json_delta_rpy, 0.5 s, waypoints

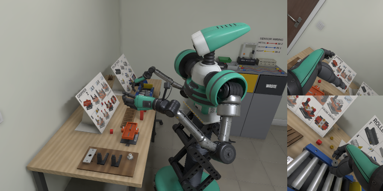R 283 -539 923, 4 -3 -100, 94 -34 4, 33, tips 15 23 124, 24 71 125, 6 71 125, -10 40 64, -21 39 57. L 460 78 1226, 9 -99 -10, -100 -9 -2, 96, tips 15 12 123, 21 -106 124, 4 -106 125, -13 -107 122, -28 -104 102. Base. Camera 683 946 1686, -26 -85 -47, -96 28 3

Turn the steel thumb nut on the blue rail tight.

{"right": {"position": {"x": -0.7, "y": -4.2, "z": 1.6}, "rotation": {"roll": 1.8, "pitch": 2.1, "yaw": 26.7}, "thumb": {"thumb_x": 0.1, "thumb_y": -0.2, "thumb_z": 0.0}, "index": {"index_x": 0.0, "index_y": 0.5, "index_z": 0.2}, "middle": {"middle_x": 0.0, "middle_y": 0.1, "middle_z": 0.0}, "ring": {"ring_x": 0.0, "ring_y": 0.0, "ring_z": 1.9}, "little": {"little_x": 0.0, "little_y": 0.0, "little_z": 1.9}}, "left": {"position": {"x": 0.0, "y": -0.1, "z": 0.0}}, "base": {"forward": -0.1, "left": -0.1, "turn_left": 0.0}}
